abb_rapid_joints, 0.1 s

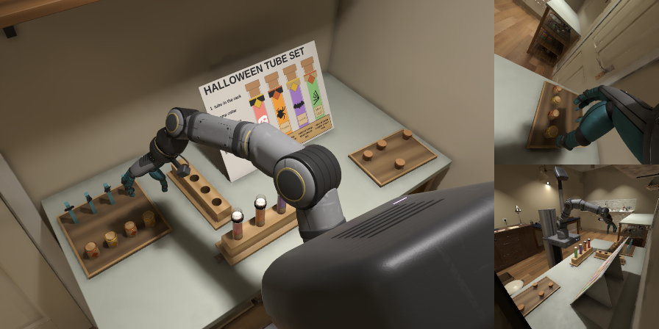R joints 16 34 30 79 18 49 -65, 565 139 195, 0 0 -100, 48 88 0, 63, tips 12 3 105, 20 78 105, 5 79 105. Torso joints 593. Base. Camera -74 297 960, 55 -38 -74, -57 -82 0
MoveAbsJ [16.3,34.5,30.3,79.2,17.7,49.3,-64.6], vmax, fine, tool0;
g_MoveTo 62.9;
Set_thumb [12.4,3.2,104.6];
Set_index [19.6,77.9,105.4];
Set_middle [4.9,79.5,105.1];
Set_torso [592.9];
Set_base [0.0,0.0,0.0];

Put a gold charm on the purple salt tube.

MoveAbsJ [14.5,44.6,28.9,75.1,16.1,44.3,-68.0], vmax, fine, tool0;
g_MoveTo 48.2;
Set_thumb [12.4,8.2,104.6];
Set_index [19.6,67.9,105.4];
Set_middle [4.9,67.5,105.1];
Set_base [0.0,0.1,0.0];
